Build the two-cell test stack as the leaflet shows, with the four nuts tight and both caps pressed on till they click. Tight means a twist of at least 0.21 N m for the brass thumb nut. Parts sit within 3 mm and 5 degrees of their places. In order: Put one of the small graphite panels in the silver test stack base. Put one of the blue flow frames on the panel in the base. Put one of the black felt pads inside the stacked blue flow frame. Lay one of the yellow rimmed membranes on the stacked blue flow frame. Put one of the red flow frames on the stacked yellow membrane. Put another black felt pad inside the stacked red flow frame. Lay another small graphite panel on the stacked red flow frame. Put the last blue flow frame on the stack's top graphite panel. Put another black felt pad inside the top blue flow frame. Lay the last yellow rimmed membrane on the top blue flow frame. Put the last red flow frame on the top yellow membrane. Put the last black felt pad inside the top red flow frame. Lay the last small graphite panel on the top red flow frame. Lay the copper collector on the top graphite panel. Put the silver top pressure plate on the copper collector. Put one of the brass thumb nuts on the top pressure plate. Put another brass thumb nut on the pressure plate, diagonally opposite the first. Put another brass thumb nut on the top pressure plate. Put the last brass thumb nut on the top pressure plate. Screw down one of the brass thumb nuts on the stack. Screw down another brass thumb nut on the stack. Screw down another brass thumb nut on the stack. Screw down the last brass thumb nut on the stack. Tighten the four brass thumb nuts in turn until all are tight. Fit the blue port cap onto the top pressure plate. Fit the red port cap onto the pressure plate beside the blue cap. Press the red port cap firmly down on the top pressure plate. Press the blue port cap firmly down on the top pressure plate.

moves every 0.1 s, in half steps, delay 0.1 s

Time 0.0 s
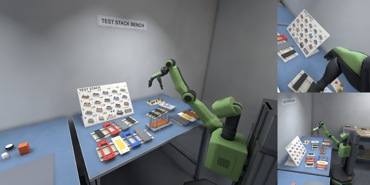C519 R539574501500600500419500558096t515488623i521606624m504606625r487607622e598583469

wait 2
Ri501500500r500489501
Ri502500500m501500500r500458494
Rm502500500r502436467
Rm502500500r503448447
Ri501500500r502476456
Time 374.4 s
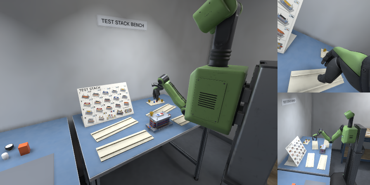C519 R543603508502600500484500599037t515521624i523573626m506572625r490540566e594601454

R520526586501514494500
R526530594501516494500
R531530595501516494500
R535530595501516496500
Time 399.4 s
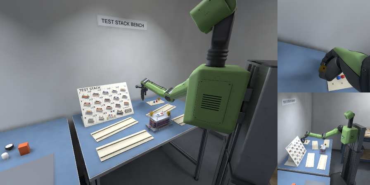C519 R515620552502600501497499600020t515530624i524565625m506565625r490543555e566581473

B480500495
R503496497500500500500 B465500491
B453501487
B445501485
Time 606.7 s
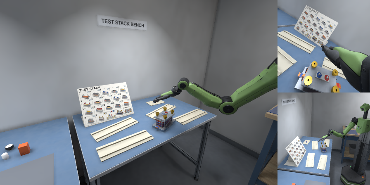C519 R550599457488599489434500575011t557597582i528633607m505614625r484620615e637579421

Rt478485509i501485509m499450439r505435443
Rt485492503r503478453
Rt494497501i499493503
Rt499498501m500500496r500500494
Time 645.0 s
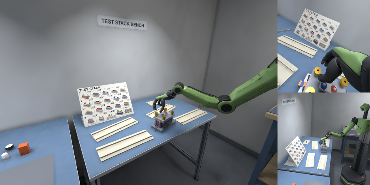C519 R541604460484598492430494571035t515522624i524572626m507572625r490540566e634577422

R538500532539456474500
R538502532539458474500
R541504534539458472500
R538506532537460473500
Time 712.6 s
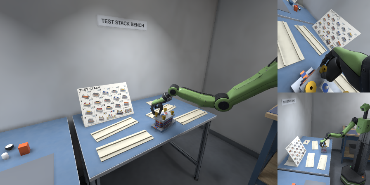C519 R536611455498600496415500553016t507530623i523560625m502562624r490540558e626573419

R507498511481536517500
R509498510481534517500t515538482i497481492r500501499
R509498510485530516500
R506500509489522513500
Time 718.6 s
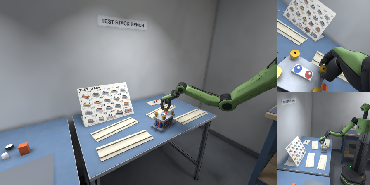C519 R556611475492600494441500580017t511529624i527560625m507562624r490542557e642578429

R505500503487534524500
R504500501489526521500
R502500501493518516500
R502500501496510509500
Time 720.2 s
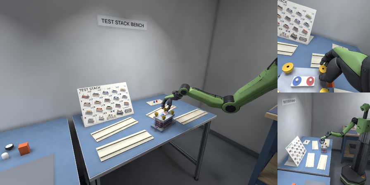C519 R557611475473595489462500592036t513521624i526571626m507572625r490541559e647581429

Rt501500500i498501499r500499506
Rt501501500r500500504
R500498500i499500500r500500503
R500492500
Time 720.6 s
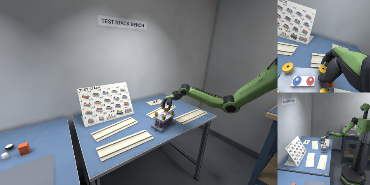C519 R557611475473596489462500592036t515521624i524572625m506572625r490540565e647581429

R500482500
R501474498501498498500
R505472488509482488500
R511472477520464479500
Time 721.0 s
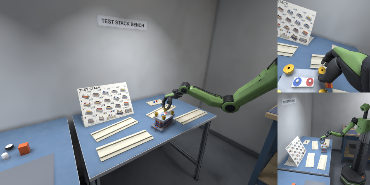C519 R557606474477597490457499590036t515521624i524572626m506572625r490541566e646580429

R515482470525454476500
R519494469527450473500
R519500467527448473500
R519502467525448476500
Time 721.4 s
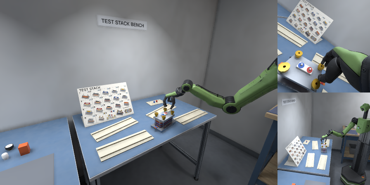C519 R562604468497600505427494568036t515521624i524572626m506572625r490541566e648582426

R519502467525450476500
R517506469523452476500
R515520476518462481500
R508532484510476489500
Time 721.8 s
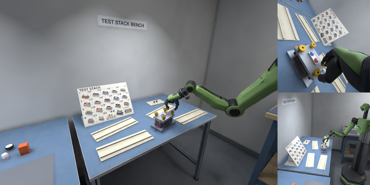C519 R567606463508597523408498538036t515521624i524572626m506572625r490541566e650585422

R504534493503490495500
R500524498
R500512498
R500504498500500500500
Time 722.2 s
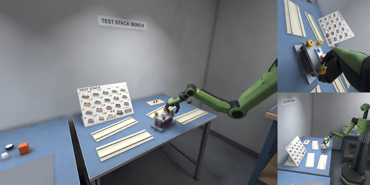C519 R567611462509596525406500534035t515521624i523571625m506572625r490541566e652586421

hold
Ri501501500
Rt500504500i501496500m500496500
R500504498t500512500i501488500m500488500
Rm500488500
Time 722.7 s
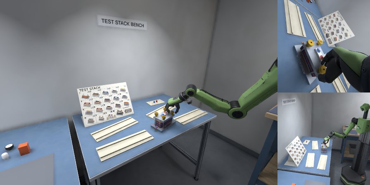C519 R567611462509596525406500534027t515525624i524567626m506568626r490541566e652586421

R500502500498502499500t500511500i500494500m500489500
Rt501507498i499496498m500497498
Rt503523492i497489496m499490494r500500498
R500502500500502500500t505536483i496482492m499483490r500500497
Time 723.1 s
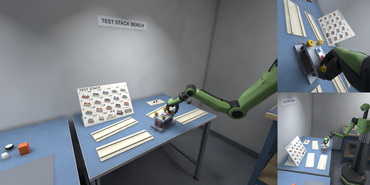C519 R567612462510597524406501535020t515528625i524563626m506564626r490541566e651586421

R500500502497506503500t505539481i496479492m499481490
R499498502493514504500t506539481i497478491m499480490r500500497
R499498504485524508500m499481491r500500497
R499496506482534510500
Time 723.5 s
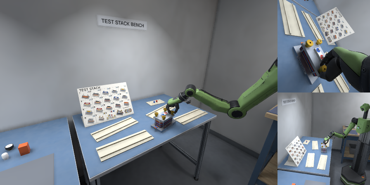C519 R567612462509598517410501544017t511530624i526560625m504563625r490541562e651586421

R500496508480536513500t509539481i495482493r500500497
R502498508481538515500
R504498509481538515500t512539481i494485494m500480491r500501497
R504498509483538516500
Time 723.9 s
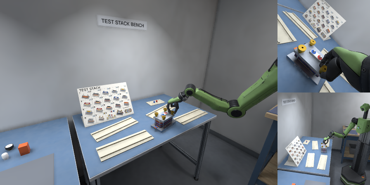C519 R567612461501600501425500567015t512531624i526557625m505564625r490541559e651585423

R507498511484538518500
R511500510484538520500i496485493m500478490r500501498
R511500510484536520500
R512502509485534522500
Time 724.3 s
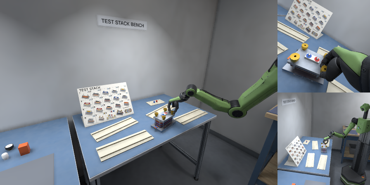C519 R567611462486599491445500584016t511530624i523558625m507565625r490542556e655586423

R512502507488528519500t513538481r500501500
R512502507491520514500
R510502508494512508500
hold
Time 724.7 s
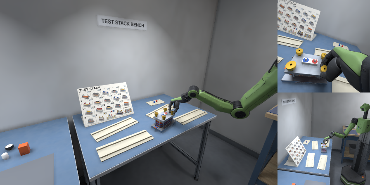C519 R567611462473595488458500591016t510531623i523558625m507565625r490543556e658587423

Rt515538481m498477489
hold
Rt511530489i498488495m497482493
Rt503511497i499495498m495493498
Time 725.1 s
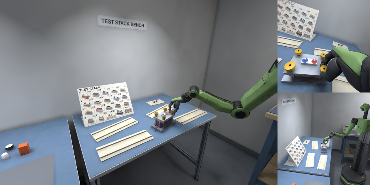C519 R567611462473595488458500591017t512530624i524559625m511564625r490543556e659587423

Rt498500500i499500500m498501500
Rt499498500i499502500m499502500
Rt500498500i499503500m499503500
Rt500497499i499503499m499504500
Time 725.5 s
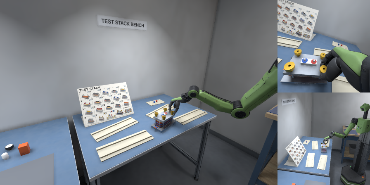C519 R567611463473595487459500591023t511527624i524562626m508567625r490543556e659587423

Rt502492500i500510500m499508500r500498504
R502500500t503493500i500511500m499504500r500499505
Rt503497501i500509500r500499505
Ri500502500r500499505
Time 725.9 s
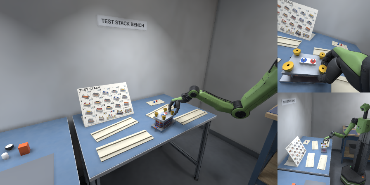C519 R568612463473595487459500591038t513520624i524573625m507573625r490542561e659587424

Rt501502500r500499505
R500498498500500500500t501501500r500499504
R500492498
R500482500
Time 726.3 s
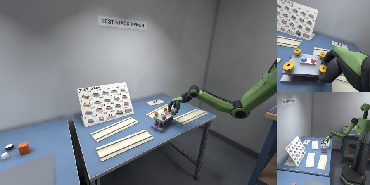C519 R568611463473595487459501591036t514521624i524572625m507572625r490541566e659587423

R498474499503496497500
R485472487510478489500
R469474474517460484500
R461484466523450482500
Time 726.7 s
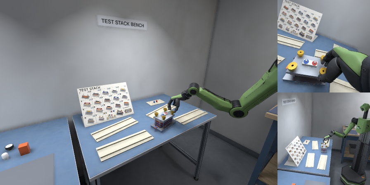C519 R565605460481598491445497584036t515521625i524572625m507572625r490540566e653586423

R460494462524446482500
R460500462524444482500
R460498462525444484500
R462500460525444484500
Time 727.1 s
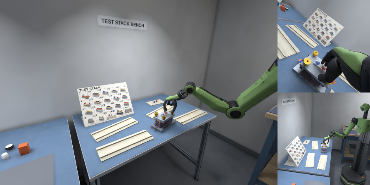C519 R557605453495600504416494553036t515521625i524572625m507572625r490540566e645585417

R461500458525444486500
R462502460525444486500
R464506461525446486500
R475518471520460489500
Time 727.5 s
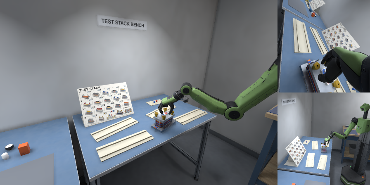C519 R549605445501597523401498514036t515521625i524572625m507572625r490540566e637583411

R485532481511476493500
R493532489505488497500
R499526496
hold
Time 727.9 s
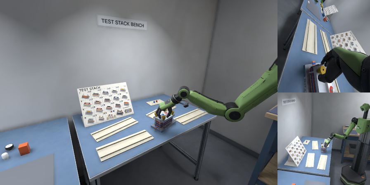C519 R547611443501596529400501502036t515521625i524572625m507572625r490540566e637583408

hold
R500500498
hold
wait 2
R500496502500502500500t500509500i500492500m500491500
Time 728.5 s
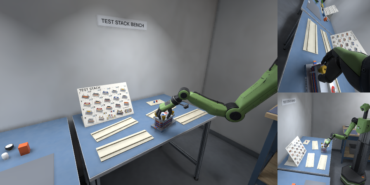C519 R547612443501596528400501502036t515521625i524572625m507572625r490540566e637584408

Rt500512500i500488500m500488500
R500496502500502502500t500512500i500488500m500487500
Rt501503499i500499499m500499499
R498500500498502500500t502518493i499495497m499494495r500500498
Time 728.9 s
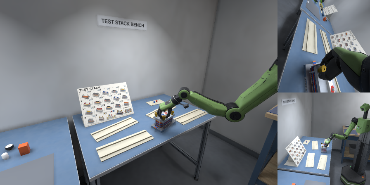C519 R547611443501596528400500503021t515527626i524563626m507564627r490540566e637584408

Rt504532486i497488495m499487492r500500497
R498498500496506501500t504538482i497484494m499483491
R499496502490514502500r500500497
R497496505484524502500t504537482i498482493m499481491r500500497
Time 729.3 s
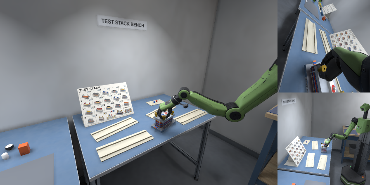C519 R548612443502597524400500509018t515530624i523563625m507564625r490541563e637583409

R497496505478530503500
R497496507477536506500r500500497
R500496508477538507500i497485494
R500496508478538509500
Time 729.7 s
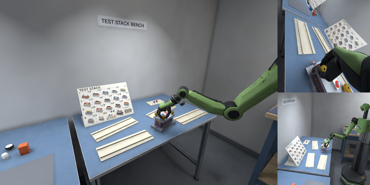C519 R547611443502600507406500533017t511530624i525560624m509564624r490541559e636582411

R502496508478536509500t510538482m496480491r500501498
R502496510478536511500
R505498511478538513500t514538482i497488495m497479491r500501498
R504496509479538515500
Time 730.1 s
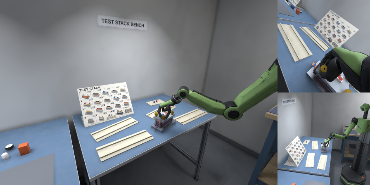C519 R547611443494599491418500557015t508531623i525560624m504563624r490542557e638583412

R504498509481536517500t515537482i496486495r500501499
R504498507485528514500
R504498507488520511500
R502498508494512508500t516536482i496484493
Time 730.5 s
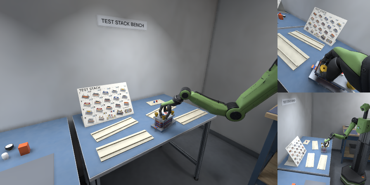C519 R547611443481597482431500572015t508532623i525561625m505564625r490542556e641585412

R501498506
R501498506t517537482
hold
Rt514528489i496487495m500485494
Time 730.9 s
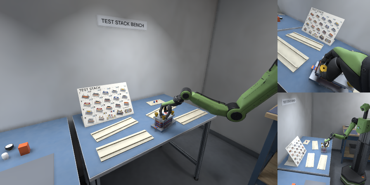C519 R548611443480596482432500573015t509532623i526560625m505564625r490543556e642585412

Rt505510497i498496498m500495498
Rt499499500i500501500m500501500
Rt500498500i500502500m500502500
Rt500498500i500503500m500503500
Rt501497500i500504500m500504500
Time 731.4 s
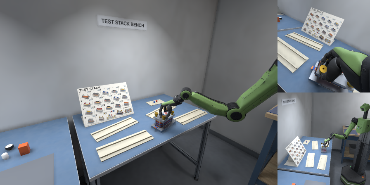C519 R548611444479596482432500574022t508528623i526563625m505566625r490543556e642585412

Rt504492500i500509500m500507500r500499504
Rt506492500i498508500m501504500r500498506
Rt505495501m501503501r500497507
Rt503499501r500499506
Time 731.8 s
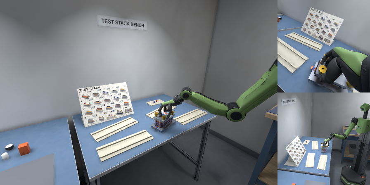C519 R548611444479596482432500574037t513520624i525572625m506572625r490540562e642585412

Ri499500500
R500498500t501501500
R500494500r500500501
R500480500
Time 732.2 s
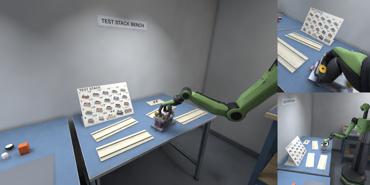C519 R548611444479596482432500574036t515521624i524572625m506572626r490540565e642585412

R498470500501498498500
R489468507515480492500
R478474513530460489500
R473486517539450485500
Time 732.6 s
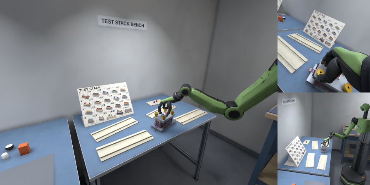C519 R546605446486599490422495563036t515521624i524572625m506572626r490540566e638582413

R474494519541448484500
R476498518541448484500
R475500516541448484500
R475502516541448484500
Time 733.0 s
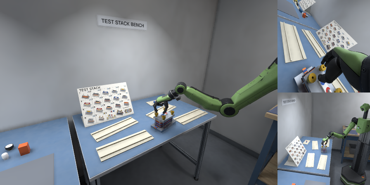C519 R540604451497598518404492525036t515521624i524572625m506572626r490540566e632578414

R477506516539450485500
R482520512532462488500
R487532507520474491500
R495534503511486495500
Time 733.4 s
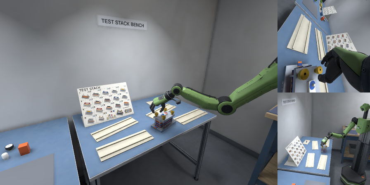C519 R537608455498592540400500495036t515521624i524572625m506572626r490540566e628576415

R498526500
hold
hold
hold
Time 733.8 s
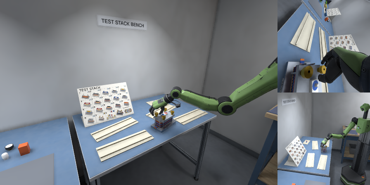C519 R536611455497591541400500493036t515521624i524572625m506572626r490540566e629576414

hold
R500502500498502500500t500504500i500496500m501495499
R500504498t500511500i500489500m501487499
R500502498498502500500t501511500i500489500m500488500
R500500500t501511500i500489500m500490500
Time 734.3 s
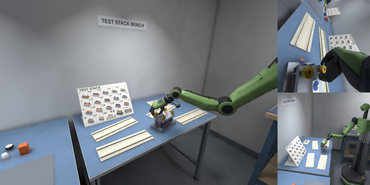C519 R536611455497591540400499494022t514527625i524564626m507564626r490540566e629576414

Rt501501499i500499499m499498499
R502500501498502499500t502516495i498494498m499492496r500500499
R500502502493508497500t504531487i497487494m499485492r500500497
R499498502487514499500t505539481i497481492m499480489
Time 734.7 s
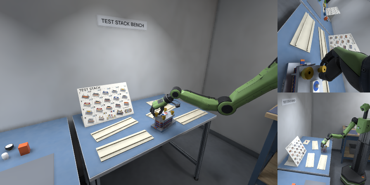C519 R536612455499592538400500497020t514529624i524563625m506564626r490540565e628576415

R499496504482524502500t505538482r500500497
R497496505476532504500t506538482i496481493m499479490r500500497
R497496507472538504500
R498496509472540504500t509538482m500480491r500500497
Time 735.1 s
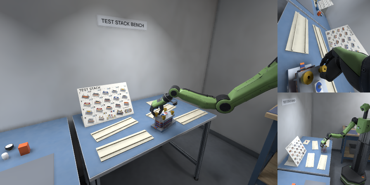C519 R536612455504598521402500518017t510530624i524561625m504563625r490540561e626573416

R500496510473540506500
R502496510476540510500t513539481r500501497
R504496509476540512500
R504496509476542512500
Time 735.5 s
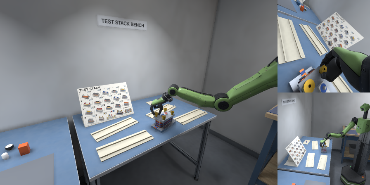C519 R536612455500600501411500546016t506530623i523560625m507563625r490541558e626572418

R506498509477542514500t517538482r500501499
R508498508477540518500t519538482
R508500508478540520500t521538481m498479490
R508500506480538519500r499501499
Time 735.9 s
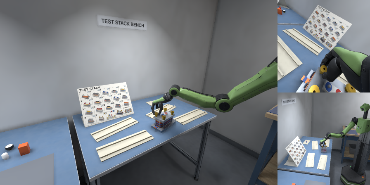C519 R536611456486598486429500570016t504531623i523560625m508563625r490542557e629575419

R507500504483530516500t522538481i497483492
R507500504487522513500t523537482i497482492m494477489
R505500503494514508500
Rt525537481i496481491m493476487
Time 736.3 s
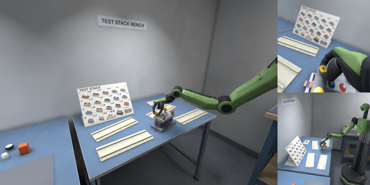C519 R536611456474595481441500581015t505532622i526560625m512564625r489543556e632577419

hold
hold
hold
hold
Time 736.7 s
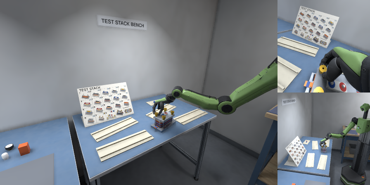C519 R537611456474595481441500581015t506532622i526560625m508564625r489543556e632577419

R502500501i494480490m497477488
Ri493477489m498479490
R498498500
hold
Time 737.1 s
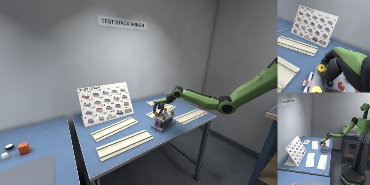C519 R538612457475595481441501581013t512532623i523563625m510558623r489543556e633577419

R492496492
Rt514528489i498481493m496487494
Rt506510497i499493498m498496498
Rt500499500i500501500m501501500
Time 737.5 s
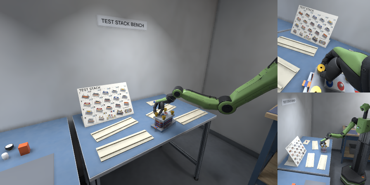C519 R538612457474595481441501581014t512531623i524563626m507557623r489543556e633577419

Rt501498500i499502500m502503500
Rt502497500i500503500m502504500
R494498493t502497500i500504500m502504500
R495498495t504491501i500509500m501512502r500498504
